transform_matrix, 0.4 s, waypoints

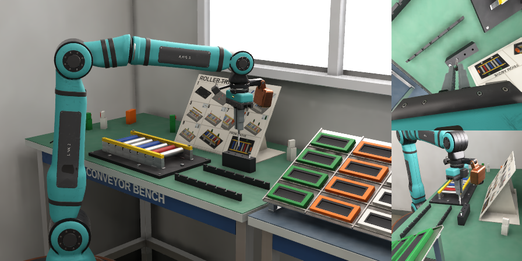R 628 -182 979, 0 0 -100, 6 100 -1, 9. Base. Camera -496 -1936 1508, 46 85 -25, 88 -48 -1
matrix: -0.998 0.060 -0.002 0.628 0.060 0.998 -0.005 -0.182 0.002 -0.005 -1.000 0.979; gripper: 0.009
base: 0.000 0.000 0.000

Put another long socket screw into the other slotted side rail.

matrix: -0.653 -0.757 -0.003 0.534 -0.757 0.653 -0.002 -0.162 0.004 0.001 -1.000 1.001; gripper: 0.000
